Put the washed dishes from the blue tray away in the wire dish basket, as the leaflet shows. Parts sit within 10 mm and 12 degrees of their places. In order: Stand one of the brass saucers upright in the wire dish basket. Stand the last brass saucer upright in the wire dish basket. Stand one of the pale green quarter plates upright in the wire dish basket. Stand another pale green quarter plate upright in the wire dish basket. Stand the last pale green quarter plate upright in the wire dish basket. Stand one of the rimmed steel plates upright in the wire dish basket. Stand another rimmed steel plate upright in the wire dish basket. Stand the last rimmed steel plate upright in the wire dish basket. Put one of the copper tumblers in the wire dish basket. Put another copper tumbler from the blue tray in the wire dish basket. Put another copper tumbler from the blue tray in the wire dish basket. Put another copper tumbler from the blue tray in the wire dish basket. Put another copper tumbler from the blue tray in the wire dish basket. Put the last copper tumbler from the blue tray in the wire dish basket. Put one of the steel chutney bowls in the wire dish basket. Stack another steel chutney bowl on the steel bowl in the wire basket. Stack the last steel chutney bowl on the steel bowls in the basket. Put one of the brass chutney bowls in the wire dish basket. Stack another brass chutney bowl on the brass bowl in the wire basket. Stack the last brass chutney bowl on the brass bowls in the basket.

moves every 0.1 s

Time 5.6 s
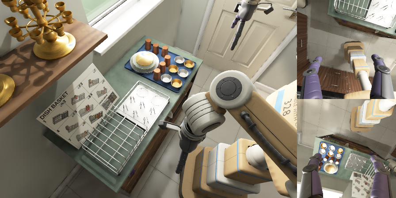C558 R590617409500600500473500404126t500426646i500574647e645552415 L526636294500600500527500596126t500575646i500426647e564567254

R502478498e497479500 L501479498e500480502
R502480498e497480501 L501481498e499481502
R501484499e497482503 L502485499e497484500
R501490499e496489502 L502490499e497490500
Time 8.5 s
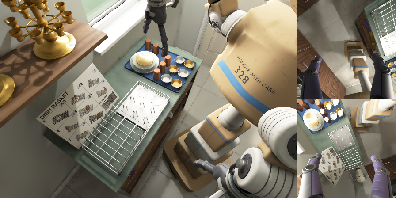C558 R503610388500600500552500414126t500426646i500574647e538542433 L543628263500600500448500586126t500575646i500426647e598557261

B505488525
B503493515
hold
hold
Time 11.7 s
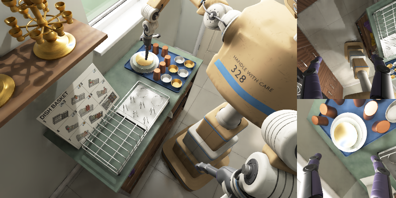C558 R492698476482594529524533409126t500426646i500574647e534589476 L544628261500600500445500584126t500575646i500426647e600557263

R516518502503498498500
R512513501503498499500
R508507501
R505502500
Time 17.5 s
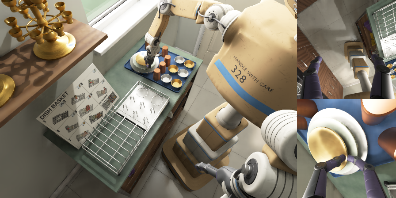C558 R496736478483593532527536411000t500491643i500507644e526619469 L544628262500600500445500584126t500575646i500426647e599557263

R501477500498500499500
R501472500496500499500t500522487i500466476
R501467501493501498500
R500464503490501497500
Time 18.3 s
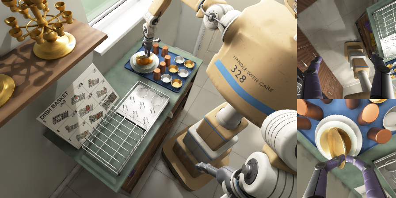C558 R495715481491599506528508404000t500490644i500504642e531596475 L545628262500600500445500584126t500575646i500426647e599557263

R498484511482500495500
R498485510482500495500
R499483507483501495500
R501477501484503496500
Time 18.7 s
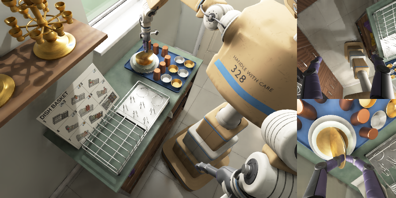C558 R494708485499598480527481406000t500490644i500503642e531597475 L544628262500600500445500584126t500575646i500426647e600557263

R504465489488507498500e510486505
R507458476492510500500
R508460466494511501500
R508468460495511501500
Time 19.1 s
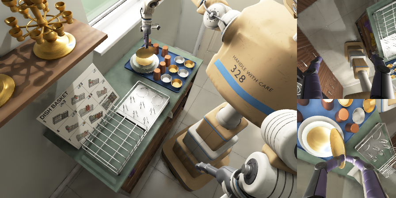C558 R496693475496594467515468406000t500490644i500503642e539586478 L545628261500600500445500584126t500575646i500426647e600557263

R506479454495510500500
R503489449496508500500
R501494447496508500500
R500495447496508501500
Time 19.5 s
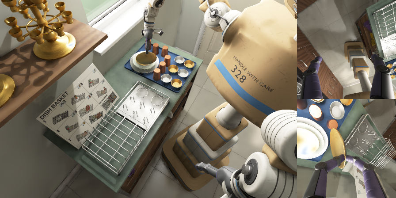C558 R496687454490592463502463407000t500490644i500503642e545581479 L544628262500600500445500584126t500575646i500426647e599557263

R498495448496509501500t500526485i500471481
R494494447495509501500
R491495450495509500500
R489495450496509500500
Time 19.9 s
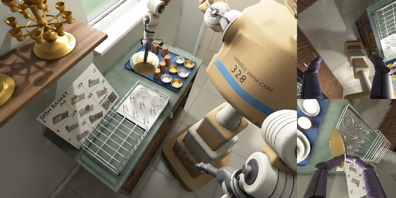C558 R493686432484590459490457410000t500491644i500504642e542585479 L545628261500600500445500584126t500575646i500426647e599557263

R488495450496509501500
R488495449496509501500
R488495449496509501500
R488495449496510501500
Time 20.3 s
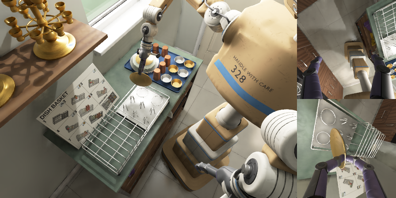C558 R487685409478587456478452415000t500491644i500504642e533594476 L544628262500600500445500584126t500575646i500426647e599557263

R488495450496510501500
R488495449496509501500
R487495450496509501500
R486496451496509501500
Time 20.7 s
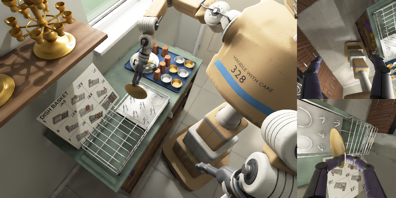C558 R480683388471584455467447422000t500491644i500504643e522607468 L544628261500600500445500584126t500575646i500426647e600557263

R485496454497508502500
R485497458498507502500
R485498461498506501500e478516465
R484498465498505500500e481511466
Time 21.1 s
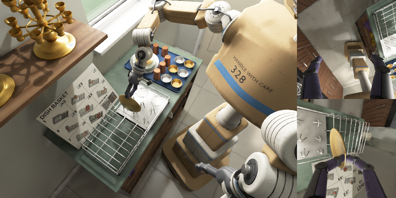C558 R473683369465582455459444428000t500491644i500504643e511618453 L544628261500600500445500584126t500575646i500426647e600557263

R484498468498504501500e485511467
R486499472498503501500
R490499480499502501500
R494498488499502501500
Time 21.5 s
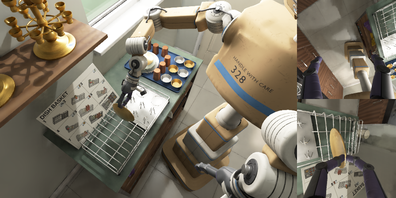C558 R466683357463581455456442431000t500491644i500504643e506621441 L544628261500600500445500584126t500575646i500426647e600557263

R498498495
hold
hold
hold
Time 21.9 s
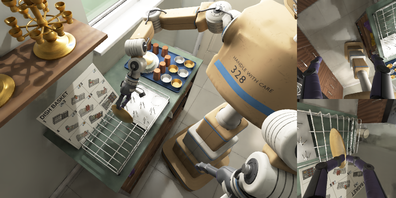C558 R465683356462581455456441432000t500491644i500504643e506622440 L544628262500600500445500584126t500575646i500426647e600557263

R500499498503501499500
R499500495505501497500
R498504494506501496500
R498509495507502496500
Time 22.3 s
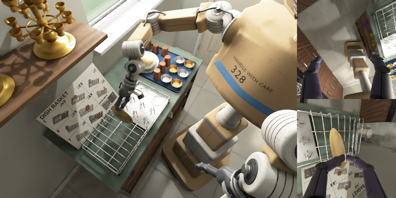C558 R464685354465585460453447430000t500491644i500504643e503622434 L544628261500600500445500584126t500575646i500426647e600557263

R500516497
R502522499
R503528501
R503531502500500500500t500525483i500471481
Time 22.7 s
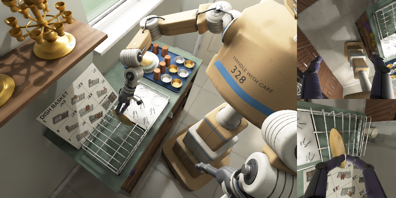C558 R463695353466587464450451428000t500491644i500504643e504626430 L544628261500600500445500584126t500575646i500426647e600557263

R503530501
R503529500
R502526501
R502522501
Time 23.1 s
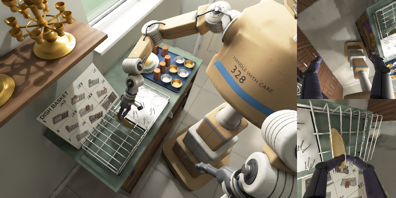C558 R463709354467587464450451428000t500491644i500504643e506632429 L544628261500600500445500584126t500575646i500426647e600557263

R502515501
R502509501t500520489i500477487
Rt500507497i500492497
R502499500t500499500i500501500
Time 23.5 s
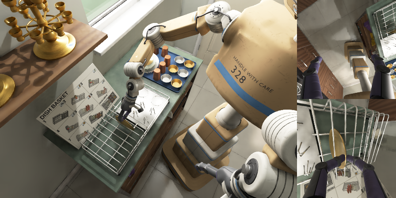C558 R463714354467587464451451428000t500491644i500505643e507635429 L544628261500600500445500584126t500575646i500426647e600557263

Rt500497500i500502500
Ri500502500
hold
Rt500499500
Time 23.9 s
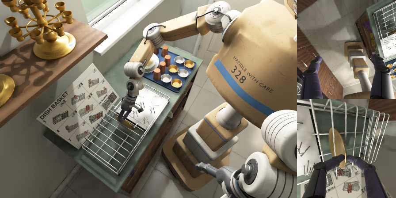C558 R463714354466587464450451428003t500488644i500508644e507635429 L544628261500600500445500584126t500575646i500426647e600557263

Rt500501500
hold
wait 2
R503488501
R505476503t500499500i500501500
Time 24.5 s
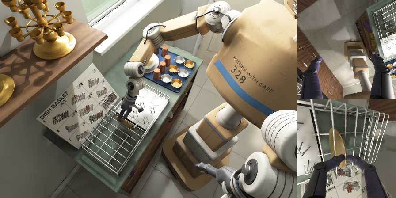C558 R464712354466587464450451428003t500488644i500508644e507634429 L544628261500600500445500584126t500575646i500426647e600557263

R506465506i500502500
R508461510501499500500t500496501i500506502e494480510
R511471524504496499500t500496501i500507502e496478516
R513485539508492498500t500496501i500507502e501482523
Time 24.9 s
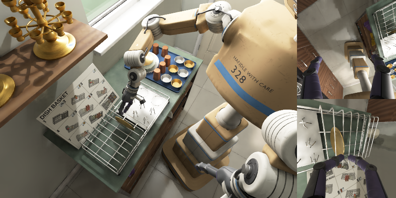C558 R467699360467588465452453426011t500485645i500512645e506626436 L544628261500600500445500584126t500575646i500426647e600557263

R514497548509490498500t500497501
R514505552510489498500i500503501
R514508552510489498500
R514508552510490498500
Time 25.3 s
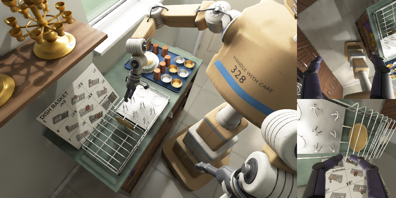C558 R472700382474593473464465414018t500483646i500517646e510621450 L544628262500600500445500584126t500575646i500426647e600557263

R515508552510490498500
R515508551510489498500
R514508552510489498500t500499500
R514507552510490498500
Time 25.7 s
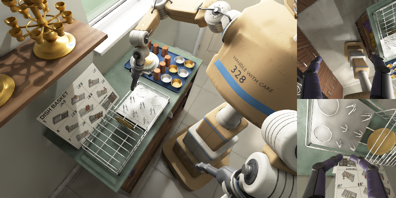C558 R478705405480597483478479405018t500482646i500517646e516615461 L544628261500600500445500584126t500575646i500426647e600557263

R514507551510490498500
R515508552510489498500
R515508552510489499500
R514508551510490499500
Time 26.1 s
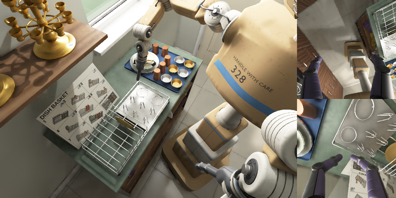C558 R484709428484599495493494400019t500482646i500517646e523609468 L544628262500600500445500584126t500575646i500426647e600557263

R514507550510490498500
R514507551510490498500
R514508551509490499500
R515508551510490499500
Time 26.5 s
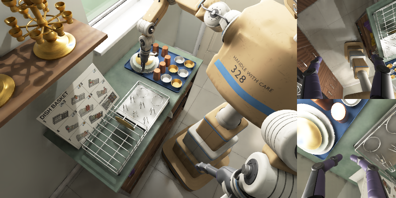C558 R489713451486599507509508401019t500482646i500517646e527604473 L544628261500600500445500584126t500575646i500426647e600557263

R515509551510490499500
R514510549509490499500
R512514541508491499500
R509518533507493499500
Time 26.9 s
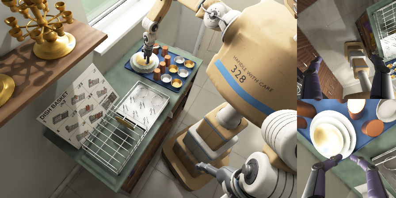C558 R495718472487598518523520405019t500482646i500517646e529602474 L545628262500600500445500584126t500575646i500426647e600557263

R507516522505495500500
R504511511503498500500
R503505504
hold
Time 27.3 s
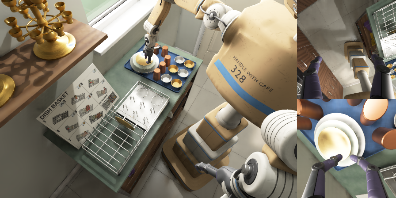C558 R496724479487597522528525407019t500482646i500517646e528606473 L544628262500600500445500584126t500575646i500426647e600557263

hold
hold
R501511502500499501500
R501523503
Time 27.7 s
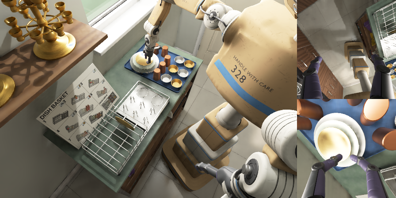C558 R496726479486597522528525407019t500482646i500517646e528607473 L545628261500600500445500584126t500575646i500426647e600557263

R501525502
R501521502
R500515505
R499508509
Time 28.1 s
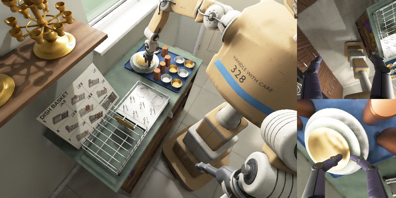C558 R496736481486597522528525407019t500482646i500517646e526616470 L544628262500600500445500584126t500575646i500426647e600557263

R500504508
R500503504t500503500i500497500
R502502499t500506498i500491497
R503502495t500515494i500478491
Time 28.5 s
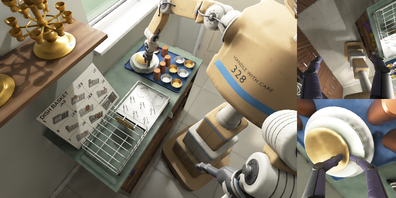C558 R495738482486597522528525407012t500484645i500513645e526618469 L545628261500600500445500584126t500575646i500426647e600557263

Rt500523489i500468482
Rt500515494i500478489
Rt500506499i500488495
R502500498t500507498i500485493
Rt500516492i500472483
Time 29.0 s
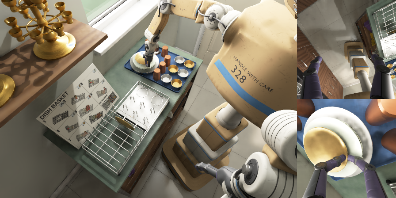C558 R496739482486596523528526408001t500491643i500508644e526618469 L545628261500600500445500584126t500575646i500426647e599557263

Rt500521488i500465476
Rt500522487
Rt500522488i500465475
hold
Ri500464475
R502499498
R502493498
R502485499
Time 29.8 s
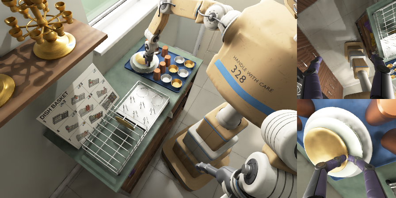C558 R496738481486596523528526408000t500492642i500508644e526617469 L544628262500600500445500584126t500575646i500426647e599557263

R501478499499500500500
R501474499498500499500
R501467501495500499500
R501463504492500498500
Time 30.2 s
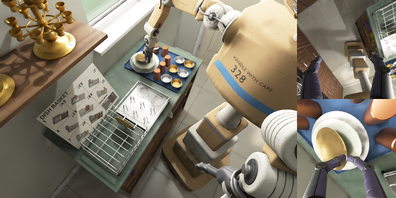C558 R496727481486597519528523407000t500491643i500505644e528607473 L544628261500600500445500584126t500575646i500426647e600557263

R500467507488500496500
R499473509484500495500t500523486i500469477
R498478510482500495500
R498481511482500495500
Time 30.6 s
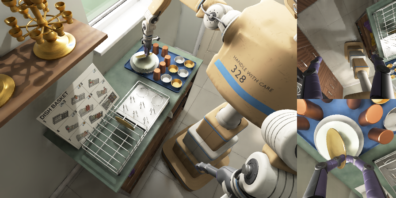C558 R495716484493600498529501404000t500491644i500504643e531598475 L545628262500600500445500584126t500575646i500426647e599557263

R498484512482500494500
R498486510483500495500
R500481504484501496500
R502474497485503496500t500524485i500470479
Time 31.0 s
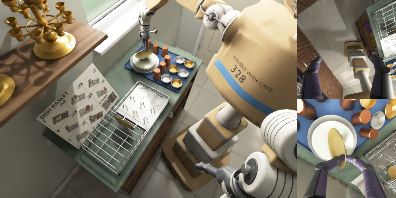C558 R494709488500596473527474407000t500491644i500504643e530603475 L544628262500600500445500584126t500575646i500426647e600557263

R506465486489507498500
R508460474494510500500e522465512
R510460464496511501500e527462511
R509467458496510500500e526470508
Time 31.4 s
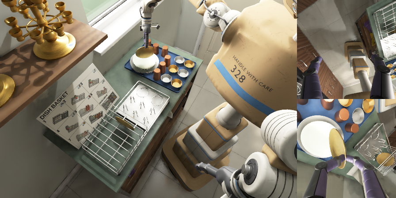C558 R496694478496593462515463408000t500491644i500504643e538590478 L545628261500600500445500584126t500575646i500426647e600557263

R507477453496509500500e520481505
R504486449496509500500
R502492447496509500500
R500494446496508501500
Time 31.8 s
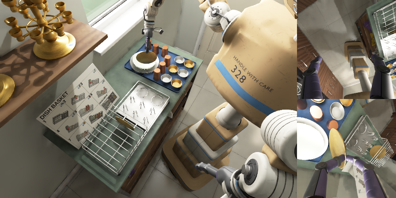C558 R497687456491591459502459409000t500491644i500504643e546583480 L545628262500600500445500584126t500575646i500426647e599557263

R498495447496508501500
R496495448496509500500
R492495447496509500500t500525485i500471480
R490495448497509501500
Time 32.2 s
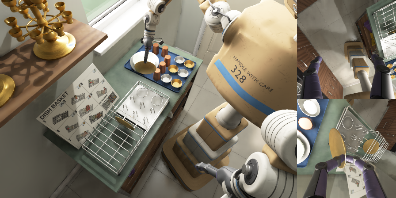C558 R494686433485588456491454412000t500491644i500504643e545586480 L545628261500600500445500584126t500575646i500426647e599557263

R489495450497509501500
R488494449496509501500
R488495449496509501500
R488495449496509501500
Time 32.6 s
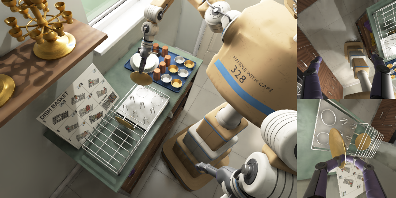C558 R488685411478586454479450416000t500491644i500504643e536594478 L544628261500600500445500584126t500575646i500426647e599557263

R488494449497510501500
R488494450497510501500
R488495450497509501500
R487495449496509501500
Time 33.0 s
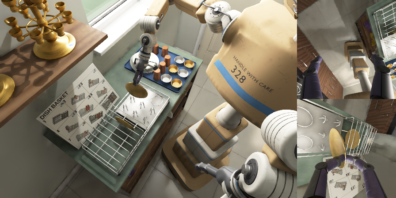C558 R481683389471584454468446422000t500491644i500504643e523606469 L544628261500600500445500584126t500575646i500426647e600557263

R486496452497509501500
R486497456497508501500e473520464
R486498461498507501500t500525484i500471481e476514465
R486499469498506501500
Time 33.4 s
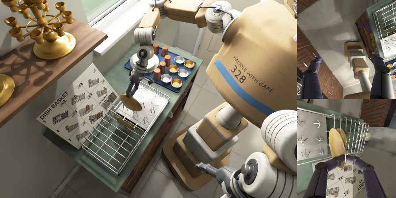C558 R474683370465582454459443429000t500491644i500504643e511614455 L544628261500600500445500584126t500575646i500426647e600557263

R489499477499505501500
R493499486499503501500
R498499493
hold
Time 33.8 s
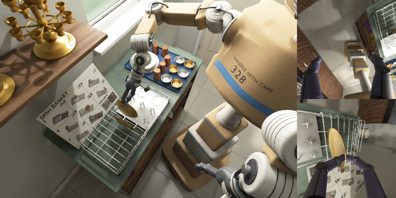C558 R470683363462581455456441432000t500491644i500504643e508617448 L544628261500600500445500584126t500575646i500426647e600557263

hold
hold
R499505499
R498513498
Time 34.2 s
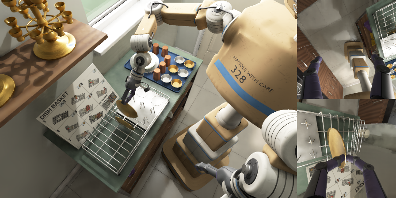C558 R470684363462581455456441432000t500491644i500504643e508618448 L545628261500600500445500584126t500575646i500426647e600557263

R499520499
R500524500
R501528500
R502532499i500472482
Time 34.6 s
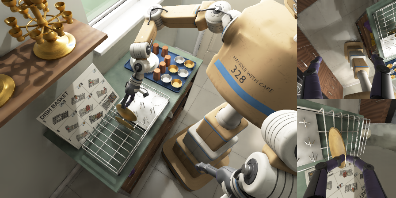C558 R469696362462581455456442432000t500491644i500504643e509623446 L544628261500600500445500584126t500575646i500426647e600557263

R502530499
R501527498
R500524498
R501522498
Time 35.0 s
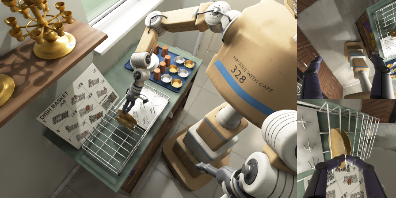C558 R468708361462581455456441432000t500491644i500504643e510629443 L544628261500600500445500584126t500575646i500426647e600557263

R501515499
R501508499t500520488i500478487
Rt500507497i500492497
R502500500t500499500i500501500
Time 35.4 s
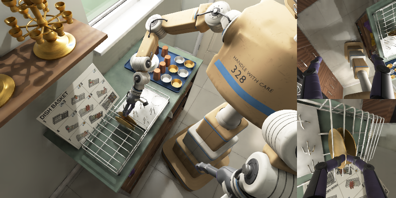C558 R468713361462581455456441432000t500491643i500505643e511632442 L545628261500600500445500584126t500575646i500426647e600557263

Rt500496500i500502500
Ri500502500
hold
hold
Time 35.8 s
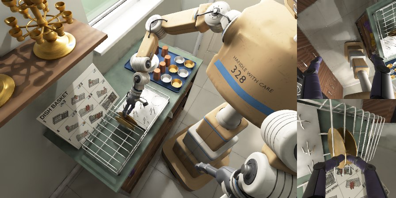C558 R468714361462581455456441432004t500487643i500508644e511632442 L544628261500600500445500584126t500575646i500426647e599557263

Rt500499501i500504501
Rt500498502i500506502
Rt500497502i500506502
Ri500505502
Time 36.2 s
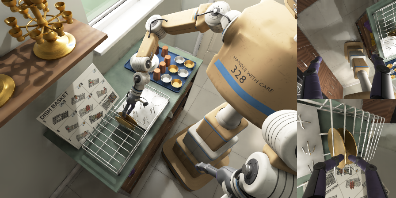C558 R468714361462581455456441432011t500485645i500513645e511632442 L545628261500600500445500584126t500575646i500426647e600557263

R502497500t500498501i500504501
R503488502
R505477504t500498500i500502500
R507467507e496481510
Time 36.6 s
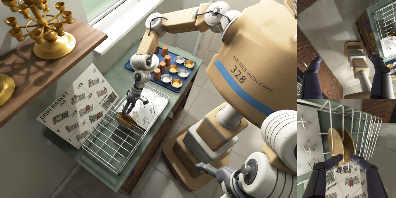C558 R469709362462581455456441432017t500483646i500516646e511630444 L544628261500600500445500584126t500575646i500426647e600557263

R509463512502499500500i500501500
R511474526506496499500
R513486540510492498500
R514499547513490497500
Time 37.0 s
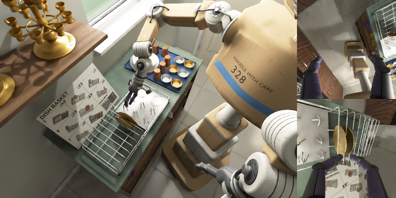C558 R473698373465584459460447425018t500482646i500517646e512620453 L545628261500600500445500584126t500575646i500426647e600557263

R514506551514489497500
R514509551515489498500
R514510552515489498500
R515510551515489497500
